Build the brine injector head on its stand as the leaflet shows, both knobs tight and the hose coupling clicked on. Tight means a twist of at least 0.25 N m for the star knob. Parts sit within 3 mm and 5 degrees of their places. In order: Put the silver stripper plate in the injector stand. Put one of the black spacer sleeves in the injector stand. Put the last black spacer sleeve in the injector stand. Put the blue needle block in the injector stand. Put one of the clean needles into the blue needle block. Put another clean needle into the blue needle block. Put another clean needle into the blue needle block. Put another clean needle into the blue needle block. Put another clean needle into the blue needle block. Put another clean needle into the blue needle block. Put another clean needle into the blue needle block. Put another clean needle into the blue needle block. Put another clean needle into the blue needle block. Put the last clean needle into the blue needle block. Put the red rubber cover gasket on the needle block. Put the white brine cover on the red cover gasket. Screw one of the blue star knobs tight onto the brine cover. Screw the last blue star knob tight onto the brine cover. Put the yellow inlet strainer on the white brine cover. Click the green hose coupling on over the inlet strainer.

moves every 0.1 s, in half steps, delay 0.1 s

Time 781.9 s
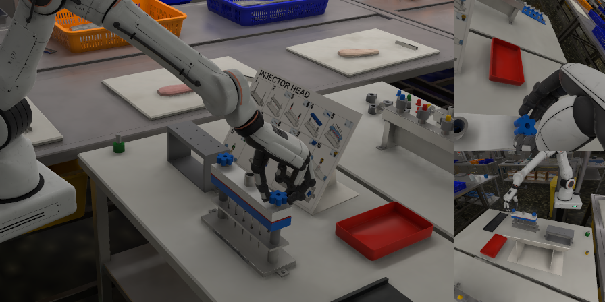C528 R535692565499600501600501504031t522539677i535590679m509592678r486561580l469560572e413582580

R495498498496534500500
R497500497496532501500
R497500497498532501500
R495498498498534501500
R495498498498536501500
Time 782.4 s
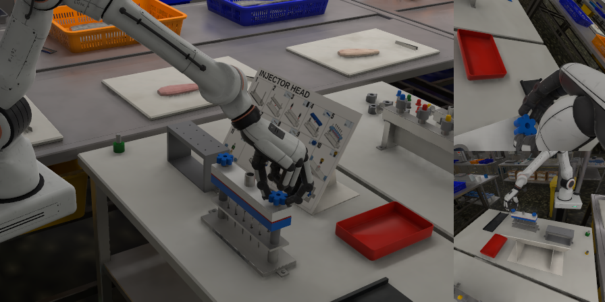C528 R535692565500600500596500472031t522539677i535590679m509592678r486561580l469560572e411581583

R495500498498536501500
R495500498498538501500
R495498498498538501500
R494498496499538503500
R495500498497538503500
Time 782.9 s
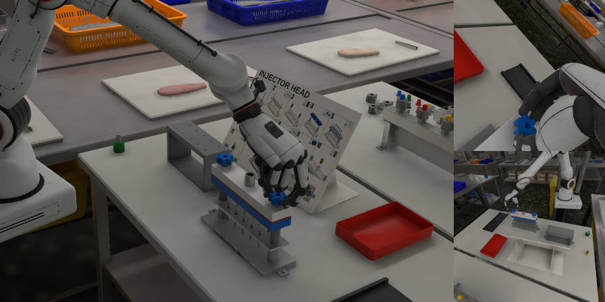C528 R535692565500600501581500441031t522539677i535590679m509592678r486561580l469560572e413581586

R495498498497538503500
R495498498498536501500
R495498498498538501500
R493498498499538503500t498514496m500494498
R493500498499538503500
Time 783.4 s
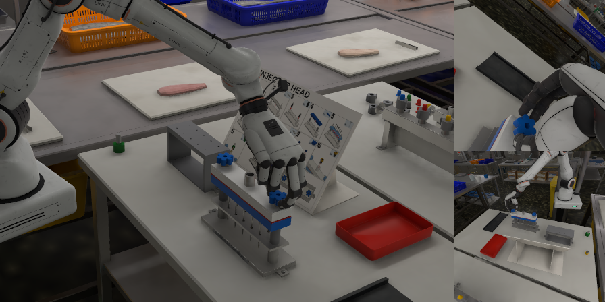C528 R536692565500600500554500416031t522539677i535590679m509592678r486561580l469560572e418584589

R493500498501538502500
R493498498501538502500
R493500498499538503500
R493500498499538503500
R493498498501536502500
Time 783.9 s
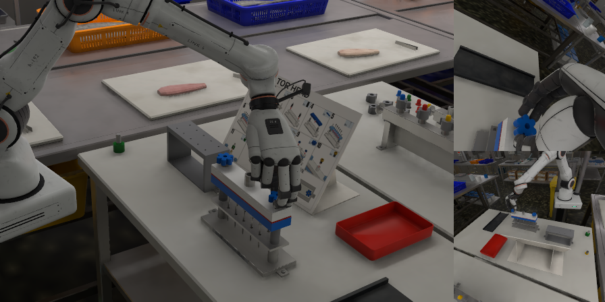C528 R536692565500600500521500402031t522538677i535590679m509592678r486561580l469560572e426589592

R493500498501536502500
R491500499501538502500
R492498501501538502500
R494498500501538502500
R494498500501538502500
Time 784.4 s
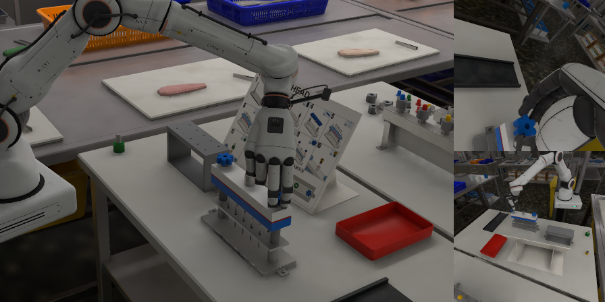C528 R536692565500600500486500401031t522538677i535590678m509591678r486561580l469560572e435596593

R492498501501538502500
R492498501501538502500
R492498501501538502500
R492498501503538501500
R492498501503538501500
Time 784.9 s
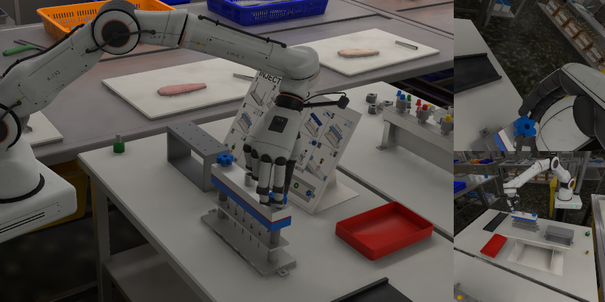C528 R536692565501600500451500413031t521538677i535589678m509591677r486561580l469560572e444606593

R493498503503538501500
R493498503503536501500
R493498503503532501500
R494498502501524502500
R494498502501514502500
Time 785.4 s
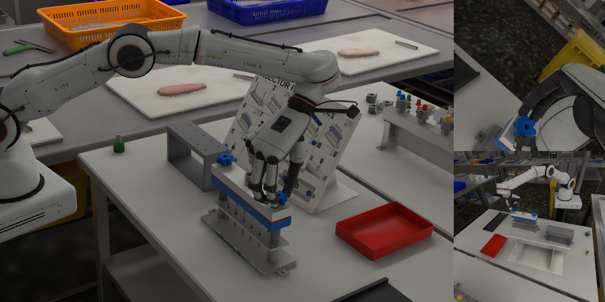C528 R536692565501600500425501434031t521537677i535589678m509591677r486561580l469560572e452618590

R494498502503506501500
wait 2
Rt500509498i499495498m500498499
Rt500501500i500499500m500499500
Rt500499500i500501500m500501500
Rt500499500i500502500m500502500
